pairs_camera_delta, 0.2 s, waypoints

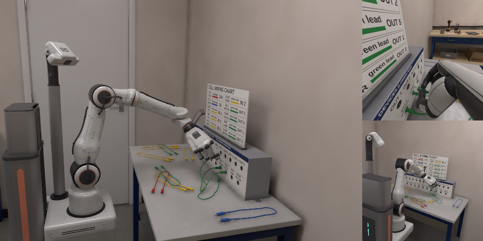R 180 193 1332, 53 78 32, 26 21 -94, 0, tips 26 52 154, 26 78 156, 9 64 88, -14 62 79, -31 60 72. Base. Camera 573, 4 -98 -20

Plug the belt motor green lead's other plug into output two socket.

position x=+1 y=+0 z=+1 rotation rx=-1.5 ry=-1.6 rz=+5.1 grip=+1 thumb thumb_x=+3 thumb_y=+10 thumb_z=-5 index index_x=+1 index_y=-8 index_z=-4 middle middle_x=+0 middle_y=+1 middle_z=+0 ring ring_x=+0 ring_y=+0 ring_z=+0 little little_x=+1 little_y=+0 little_z=+0
